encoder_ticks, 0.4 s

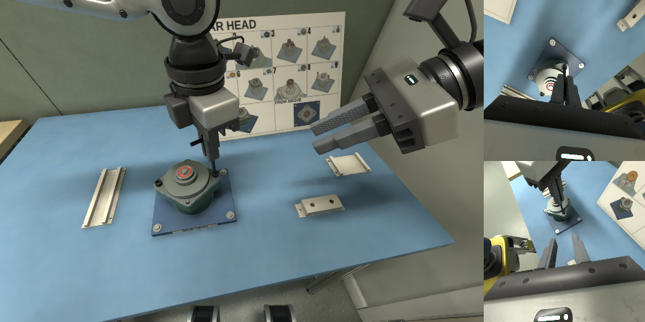R joints 138 73 -127 134 -47 45 143, 329 -117 206, 12 76 -64, 99 -16 0, 30. L joints 121 24 -107 112 115 -78 26, 354 52 151, 0 1 -100, -82 -57 0, 5. Torso joints 381. Base. Camera 118 -1 391, 66 0 -75, -1 -100 0
3617,2879,608,3568,1517,2557,3678,30,3427,2324,835,3327,3361,1164,2342,5,381,0,0,2048

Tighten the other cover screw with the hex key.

3617,2879,608,3568,1517,2557,3677,30,3497,2300,759,3326,3417,1231,2876,0,380,0,0,2048
